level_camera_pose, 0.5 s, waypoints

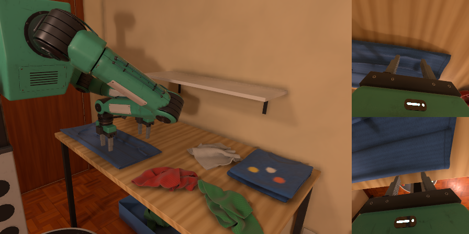R -318 511 1048, -3 100 5, 72 6 -69, 58. L -160 516 1223, -6 100 4, 71 7 -70, 58. Base. Camera 584, 1 32 95, 100 -4 0
R420628512497600505572506431058 L460629556494600504571507430058 B500500500

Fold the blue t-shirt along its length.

R442634492494600507572509431038 L481635536492599507572511431038
